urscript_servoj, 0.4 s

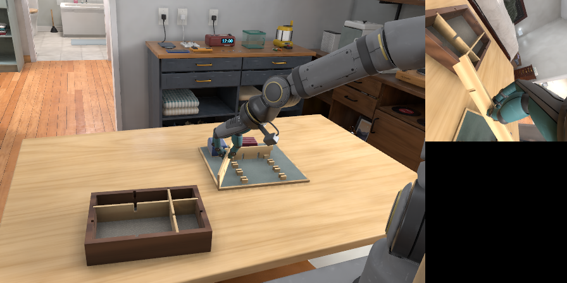R joints 54 29 69 117 -23 16 -42, 502 106 112, 26 -17 -95, 51 86 -1, 0, tips 13 33 104, 18 46 105, 3 46 105. Torso joints 481. Base. Camera -178 414 503, 84 -33 -43, -34 -94 6
servoj([0.9341, 0.5049, 1.2005, 2.0454, -0.4018, 0.2861, -0.7273])
rq_move(254)
set_thumb([0.013, 0.033, 0.104])
set_index([0.018, 0.046, 0.105])
set_middle([0.003, 0.046, 0.105])
set_torso([0.481])
set_base([0.000, 0.000, 0.0000])

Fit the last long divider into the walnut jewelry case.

servoj([0.9592, 0.8841, 1.4366, 1.9595, -0.4867, 0.6079, -1.1881])
rq_move(255)
set_thumb([0.014, 0.046, 0.099])
set_index([0.017, 0.037, 0.101])
set_middle([0.004, 0.041, 0.102])
set_base([0.000, 0.000, -0.0001])
